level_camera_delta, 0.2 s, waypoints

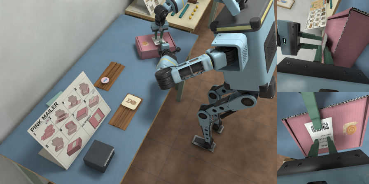R 139 1131 1443, -2 100 4, -97 -1 -22, 28. L 153 1143 1390, -21 14 97, 3 99 -13, 8. Base. Camera 2041, 0 77 64, 100 0 0

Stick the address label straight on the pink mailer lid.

R500500500 L501499496500500500507
